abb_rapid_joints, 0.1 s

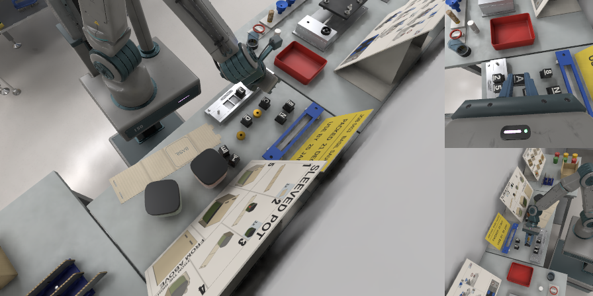R joints -22 12 6 125 62 40 67, 398 320 93, -1 66 -75, 100 3 1, 23. Torso joints 430. Camera 676 -112 670, -31 27 -91, 65 76 1
MoveAbsJ [-21.7,12.3,5.8,125.2,62.2,40.5,66.8], vmax, fine, tool0;
g_MoveTo 22.8;
Set_torso [430.1];

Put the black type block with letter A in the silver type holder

MoveAbsJ [-17.7,7.9,4.0,131.4,61.2,44.9,60.5], vmax, fine, tool0;
g_MoveTo 0.0;
